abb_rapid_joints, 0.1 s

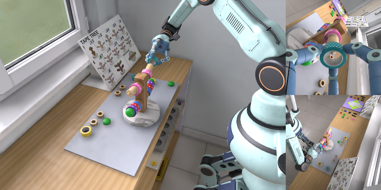R joints 37 49 81 54 104 -86, 440 -121 223, 0 96 -28, 90 12 42, 37, tips 0 -27 145, 23 13 145, -24 14 145. Torso joints 255. Base. Camera 147 674 708, 31 -71 -63, -92 -40 -1
MoveAbsJ [37.5,49.4,81.3,54.3,103.5,-85.6], vmax, fine, tool0;
g_MoveTo 37.5;
Set_thumb [0.0,-26.6,145.4];
Set_index [22.8,13.4,145.4];
Set_middle [-23.6,13.5,145.4];
Set_torso [255.0];
Set_base [0.0,0.0,0.0];

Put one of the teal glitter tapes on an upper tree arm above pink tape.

MoveAbsJ [36.8,49.3,81.6,54.2,103.1,-85.3], vmax, fine, tool0;
g_MoveTo 22.7;
Set_thumb [0.0,1.8,130.1];
Set_index [-13.0,-7.5,119.9];
Set_middle [11.6,-7.2,121.1];
